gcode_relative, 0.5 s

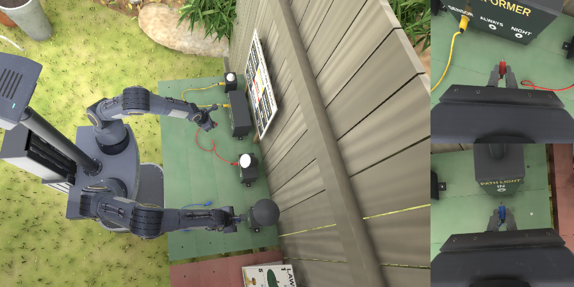R 644 -300 52, 50 2 -86, 5 -100 0, 14. L 575 200 75, 48 14 -87, 27 -96 0, 13. Base. Camera 471 -425 1315, 8 38 -92, 100 -9 5

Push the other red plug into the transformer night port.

T1 G91 G1 X0.0 Y0.0 Z0.0 A0.0 B0.0 C0.0 S0.0
T2 G91 G1 X44.8 Y-10.1 Z-16.1 A0.0 B0.1 C-11.0 S0.0
